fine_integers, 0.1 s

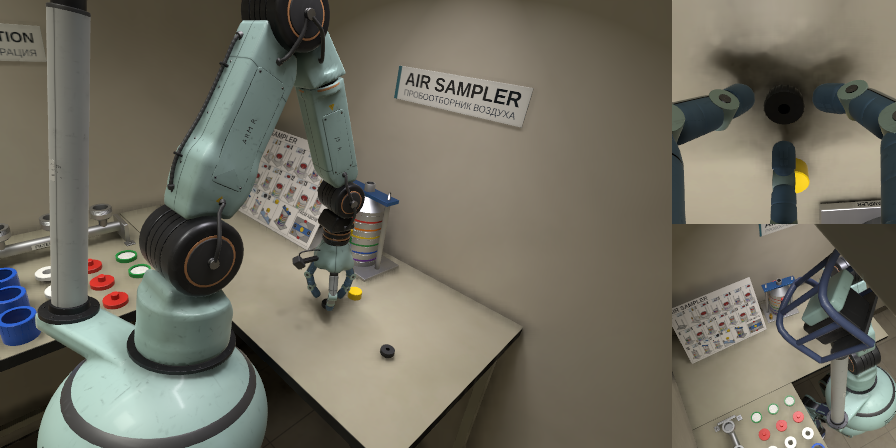R 267 -105 32, 0 0 -100, 86 51 0, 45, tips 0 -31 146, 27 15 146, -27 15 147. Base. Camera -434 -408 586, 82 36 -43, 44 -89 10
26678,-10458,3168,-15565,-27285,-49,4507,0,-3058,14643,2653,1471,14616,-2665,1520,14655,0,0,0

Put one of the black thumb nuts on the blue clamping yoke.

26709,-10476,1969,-15576,-27296,-53,4511,0,-3012,14656,2688,1482,14626,-2690,1556,14610,-14,0,0
